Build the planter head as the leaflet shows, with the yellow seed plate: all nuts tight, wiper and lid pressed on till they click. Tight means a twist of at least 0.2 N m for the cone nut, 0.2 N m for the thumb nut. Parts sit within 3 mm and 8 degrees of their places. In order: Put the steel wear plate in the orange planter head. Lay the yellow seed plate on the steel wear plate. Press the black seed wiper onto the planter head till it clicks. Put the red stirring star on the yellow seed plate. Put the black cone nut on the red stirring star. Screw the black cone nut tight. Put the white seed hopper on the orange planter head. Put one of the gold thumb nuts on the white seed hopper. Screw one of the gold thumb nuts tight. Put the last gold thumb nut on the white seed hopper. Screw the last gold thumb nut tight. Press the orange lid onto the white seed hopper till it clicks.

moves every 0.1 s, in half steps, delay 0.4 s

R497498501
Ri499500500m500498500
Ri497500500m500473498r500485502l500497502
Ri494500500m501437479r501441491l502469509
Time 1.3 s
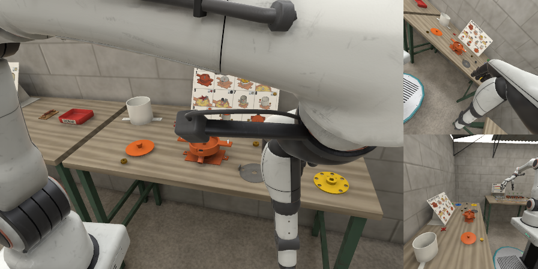C531 R522573316500600500514500599136t521485675i530648677m506649678r482650673l460647646e429503328

Ri493500499m502425446r502418458l509424494
Rm503449441r503434425l510416453
Rm502481461r502473443l505453435
Rr501495475l502490452
Rm500499492l500501485
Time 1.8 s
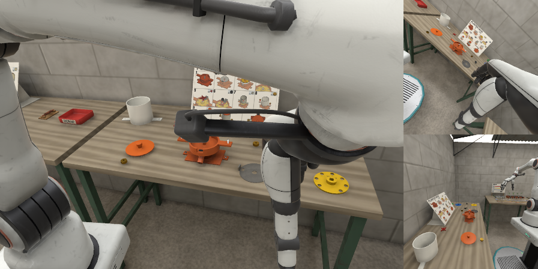C531 R522572316500600500514500599125t521485675i526649677m506612672r482622673l461635651e429503327

R499500504i500501500m500500493r501501493l501500494
R498506516500506500500t500506501i500497500
R500518536500516500500t500511501i500496500
R498528559498524499500t500513501i500492500
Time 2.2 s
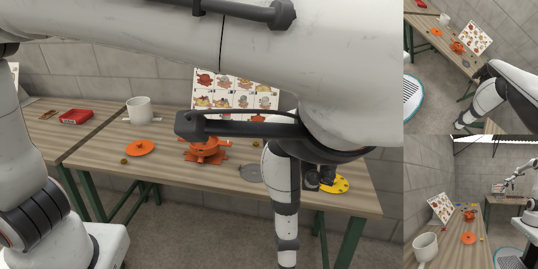C531 R522572316500600500514500599097t521484675i522643678m509562612r485557601l469555591e429503327

R497534575499530497500t500513500i500489500
R497536582501534498500t500513500i500488500
R498538584501538496500t500512500i500489500
R498540584501538496500t500512500i500488500
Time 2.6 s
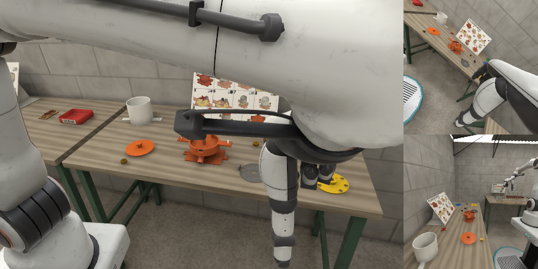C531 R522574318499600500518500598091t522489676i522641678m509562605r486557595l470555585e427502329

R496540583501536496500t500511500i500488500
R496542583499536496500t500510500i500489500
R498542584499536496500t500510500i500488500
R498540584502536494500t500509500i500488500
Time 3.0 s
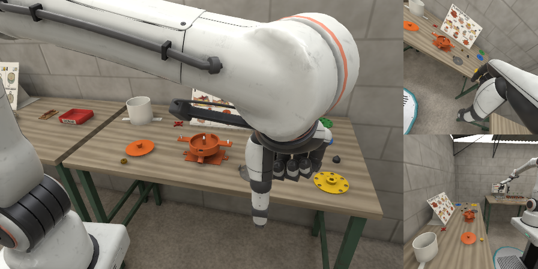C531 R522583336498600500544501590064t522508677i522625678m509562605r486557594l470555585e417500335

R500540585502536494500t500509500i500488500
R499540582501536496500t500509500i500488500
R498538578501534496500t500510500i500487500
R498534571501530496500t500510500i500487500
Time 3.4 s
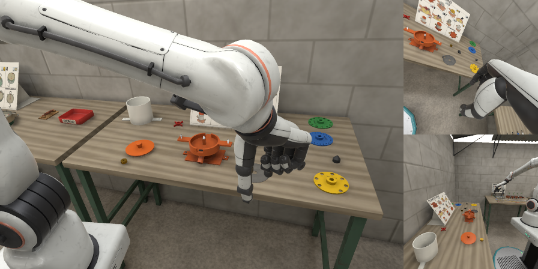C531 R522593354498600499566502575042t522522677i522609678m509562605r486557594l470555585e407500338

R497530563499526496500t500511500i500494500
R496528558501524496500t500511500i500496500
R498524552501522496500t500505499i501492498r499500499l500500499
R500522549501520496500t499500500i500498500r499500500l500501500
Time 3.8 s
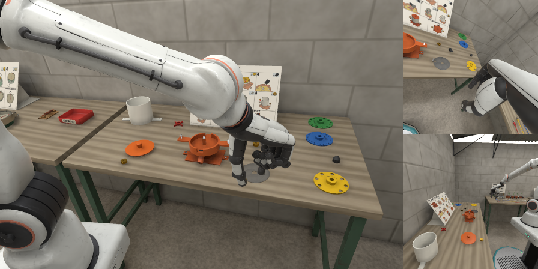C531 R523602371498600500584502555022t522534677i522593679m509562605r486557594l470555585e403500338

R500522549501520498500t500501499i500499499
R498524548501520498500t501514496i502489496m500500497r500500497l500500498
R500526549501520498500t500503500i500502500m500500501r501500500l500499500
R500524549501522498500t500504499i500497499m500500499r500500499l501500499
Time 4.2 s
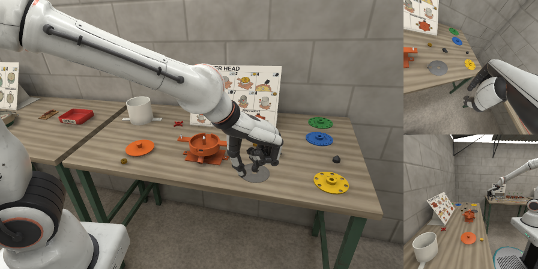C531 R522608382499600500592501540007t522546677i522586679m509562605r486557594l470555585e406500338

R500526555501526498500t501509497i502490497m500500496r500500496l501501497
R501530564501528498500t501514495i502485494
R501536570501530498500t499493503i498510503m500500503r500500502l500500502
R500540578500534500500m500500503r500500503l500500503
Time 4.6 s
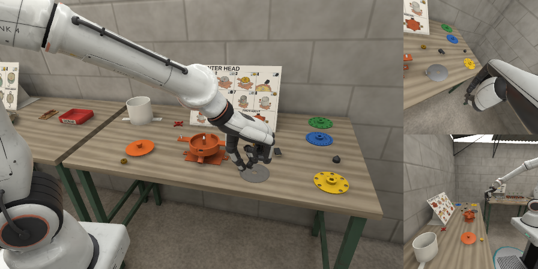C531 R523614394500600500597500524000t522554674i524577676m509562604r486557592l469555583e411500340

R499542582500536500500m500500503r500500503
R500542583501536498500m500500501l500499501
R499542580501536498500r500500501
R499544580500534500500
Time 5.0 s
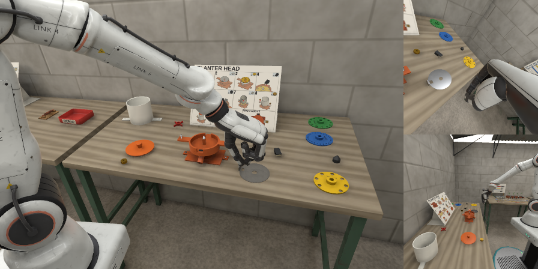C531 R523619405500600500600500506000t522556674i524573675m509562601r486557589l470556581e421501349

R501546577500532500500
R501548568502530501500
R500546547503520499500
R499542521501508498500
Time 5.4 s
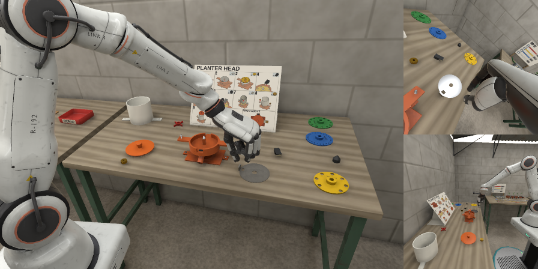C531 R524630425500600500597500475003t521549677i522584678m509562605r486557593l469555584e432508366

R499528504
R498510499502500501500
hold
hold
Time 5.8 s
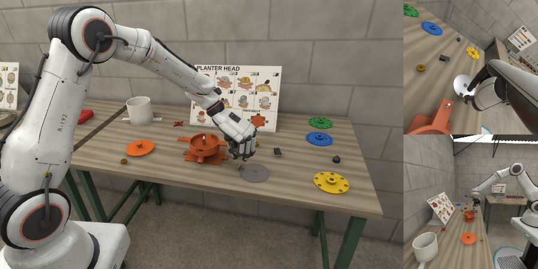C531 R524641440500600500589500454003t521549677i522584678m509562605r486557594l469555584e440519382

hold
hold
hold
R499496496
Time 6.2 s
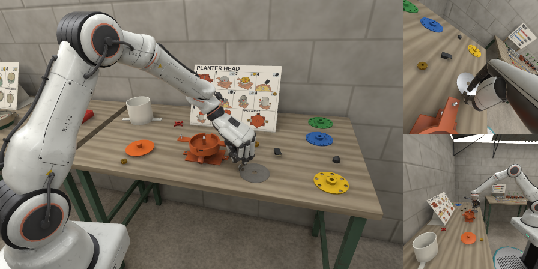C531 R524645441500600500588500453003t521549677i522584678m509562605r486557594l469555584e442521384

hold
R499496497
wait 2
R496500499
R496504499
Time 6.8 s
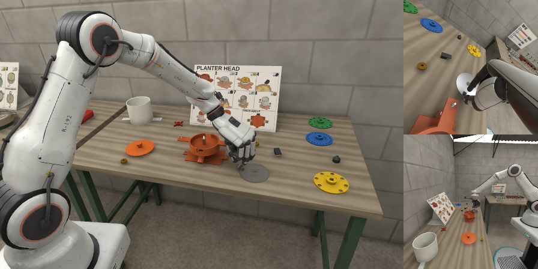C531 R524644440500600500589500453003t521549677i522584678m509562605r486557594l469555584e441520384

R495508496
R497510497
R497508497
R496508499
R496508499
R498510499
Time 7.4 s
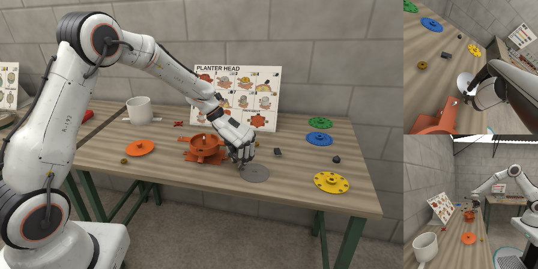C531 R524645440500600500589500453003t521549677i522584678m509562605r486557594l469555584e442521384

R499508497
R499508497
R499506497
R499504497
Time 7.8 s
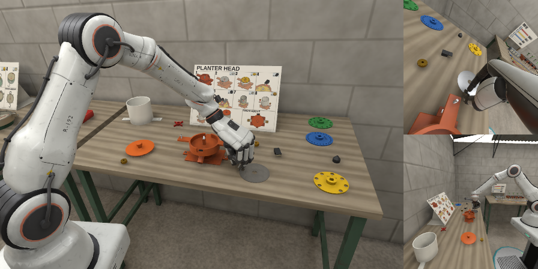C531 R523648440500600500589500453003t521549677i522584678m509562605r486557594l469555584e442521385

R499502497
R499502497
R499498497
hold
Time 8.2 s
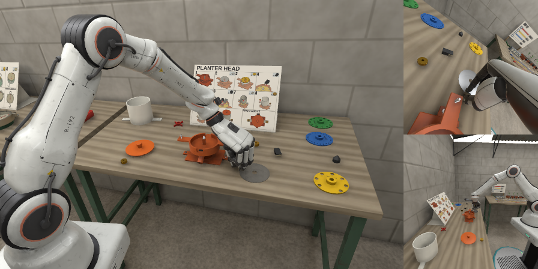C531 R523650440500600500589500453003t521549677i522584678m509562605r486557594l469555584e443522386

Ri500502501
Ri500501500
Ri500502500
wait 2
R500498500
Rt500502500
Rt500506500i500496500
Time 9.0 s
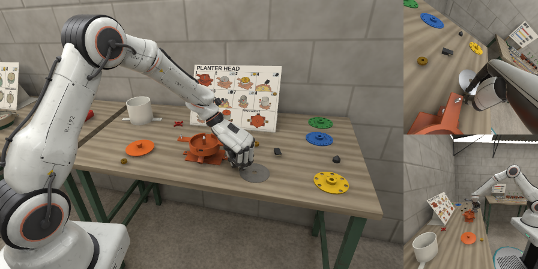C531 R523650440500600500589500453003t521548677i523584678m509562605r486557594l469555584e443522386

hold
Rt500505500i500495500
Rt500505500i501496500
Rt500503500i501495500
R499498497t500500499i501495500
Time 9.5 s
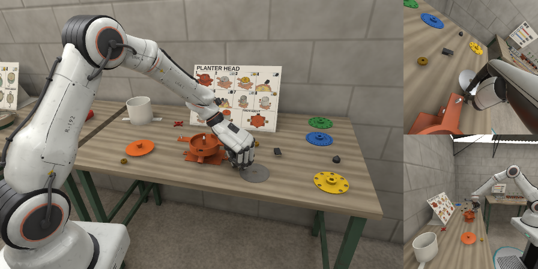C531 R523650440500600500589500453001t521551677i523584678m509562605r486557594l469555584e443522386

Rt501509497i501493497m500500499r500500499
Rt502521492i503482492m500500496r500500496l501501497
Rt503532487i505473487m500500495l501501496
Rt503531487i505472487m500500495r500500496l501501496
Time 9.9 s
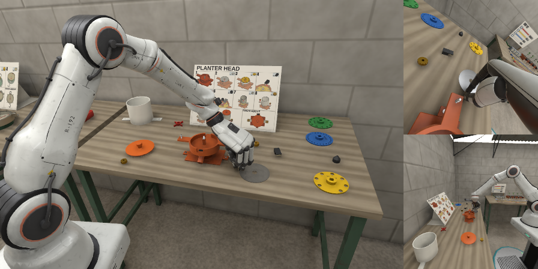C531 R523650440500600500589500453000t521555677i523579679m509562605r486557594l469555584e443522386

Rm500500496r500500496l501501496
Rm500500496r500500496
Rm500500496r500501496l501501497
R498480499m500500496r500501496l500501497
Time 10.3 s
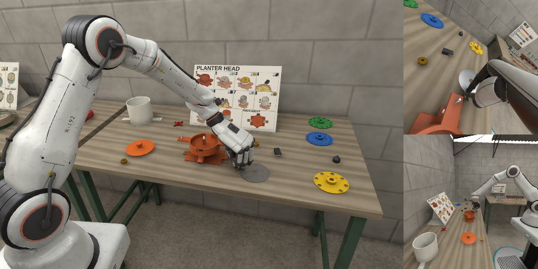C531 R523650440500600500588500453000t521557676i523577678m509562601r486557590l470556581e443522386

R498458499m500500496r499501496l500501497
R494440500501494498500m500500496r499501497l500501497
R489432500501486498500t504529488i505471487m500501496r499501497
R482434502499478497500m500501497r500502498l500501498
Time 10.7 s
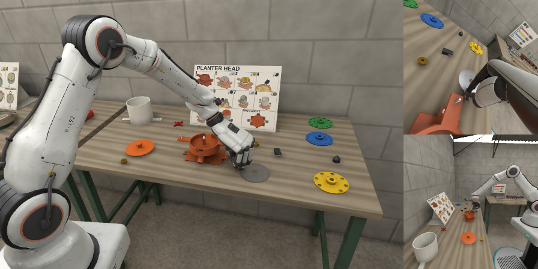C531 R523650440500600500588500453000t521558676i523577678m509562596r486557585l470557577e443522386

R478444503497470497500
R473450503498468495500
R471450505499466496500t505527489i504470486r499502499
R470450506501466496500
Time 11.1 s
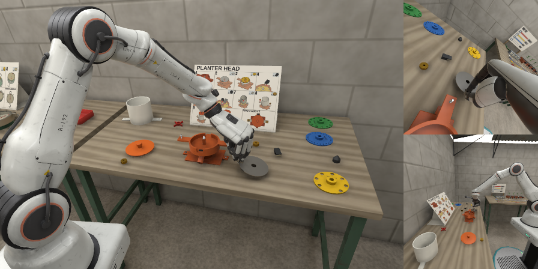C531 R522639441501600500591499458000t520559676i524578678m509563591r486558581l469559573e438517381

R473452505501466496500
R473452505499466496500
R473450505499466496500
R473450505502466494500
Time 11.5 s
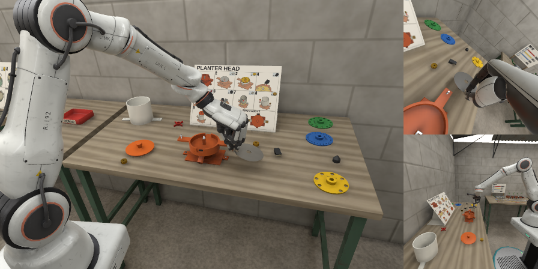C531 R518629442504600499597496477000t520559676i525579678m509564589r486560580l469559572e431510372

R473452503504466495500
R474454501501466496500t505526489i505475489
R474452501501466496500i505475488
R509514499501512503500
